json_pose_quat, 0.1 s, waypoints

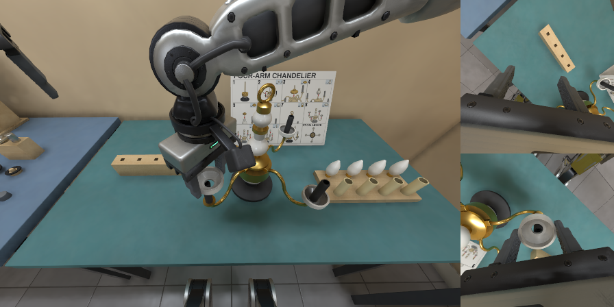R 296 42 224, 0 1 -100, -78 62 0, 58. L 365 353 357, 20 8 -98, 64 -77 7, 76. Base. Head 0 46. Camera 121 0 478, 70 0 -72, 0 -100 0
{"right": {"position": [0.296, 0.042, 0.224], "rotation": [0.002, -0.434, 0.901, 0.003], "gripper": 0.058}, "left": {"position": [0.365, 0.353, 0.357], "rotation": [0.004, -0.934, -0.340, -0.111], "gripper": 0.076}, "base": [0.000, 0.000, 0.000], "head": [-0.001, 0.800]}

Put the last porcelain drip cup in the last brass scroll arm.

{"right": {"position": [0.302, 0.050, 0.220], "rotation": [0.001, -0.434, 0.901, -0.001], "gripper": 0.048}, "left": {"position": [0.366, 0.352, 0.357], "rotation": [0.002, -0.935, -0.337, -0.110]}, "head": [0.001, 0.797]}
